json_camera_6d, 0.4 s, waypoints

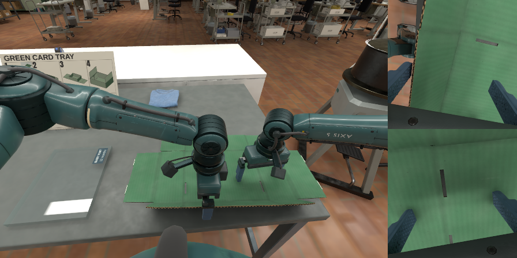R 200 145 548, 0 75 67, -99 10 -12, 110. L 29 168 459, 0 75 66, -3 -66 75, 110. Base. Head -6 41. Camera 485, 0 -75 -66
{"right": {"position": [0.200, 0.145, 0.548], "rotation": [0.157, 0.657, -0.737, -0.988, 0.103, -0.119], "gripper": 0.110}, "left": {"position": [0.029, 0.168, 0.459], "rotation": [-1.000, 0.016, -0.026, -0.030, -0.659, 0.751], "gripper": 0.110}, "base": [0.000, 0.000, 0.000], "head": [-0.099, 0.721]}

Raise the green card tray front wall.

{"right": {"position": [0.200, 0.143, 0.543], "rotation": [0.165, 0.650, -0.741, -0.986, 0.107, -0.126], "gripper": 0.110}, "left": {"position": [0.029, 0.169, 0.459], "rotation": [-1.000, 0.017, -0.026, -0.031, -0.658, 0.752], "gripper": 0.110}, "base": [0.000, 0.000, 0.000], "head": [-0.100, 0.721]}
